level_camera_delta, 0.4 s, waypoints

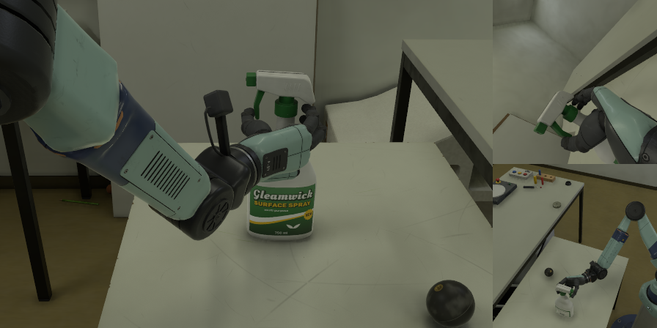R 49 340 769, -2 0 100, 100 4 2, 65, tips 14 6 124, 24 87 126, 6 85 125, -10 41 59, -21 39 54. Camera 1268, 0 48 88, 100 -1 0

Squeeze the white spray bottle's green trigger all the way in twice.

R495500500500500500506t501499500i500504500m500505500r500499506l500500505
